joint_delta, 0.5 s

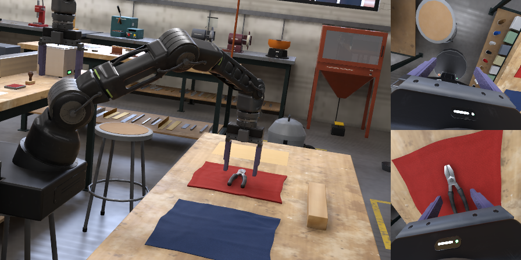R joints 58 35 22 70 -30 66 -28, 444 -618 39, 0 0 -100, -6 -100 0, 82. L joints -64 17 -27 97 -8 80 40, 391 -12 266, 0 0 -100, 0 -100 0, 110. Torso joints 542. Camera -1219 -763 530, 96 18 -22, 20 -97 11

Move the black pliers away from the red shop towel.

R505503501502498496480500
